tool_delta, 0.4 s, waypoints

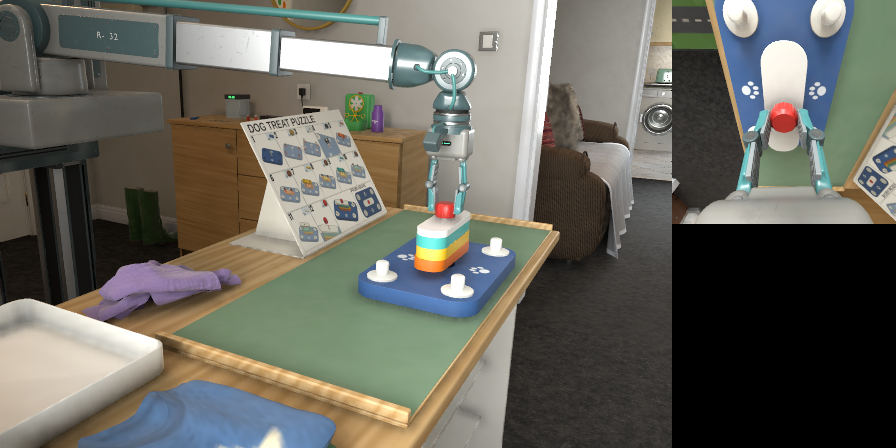R 199 241 1008, 0 100 0, -90 0 44, 33. Camera 389, 0 27 96, 100 -1 0

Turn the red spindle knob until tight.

R502500501500500610492
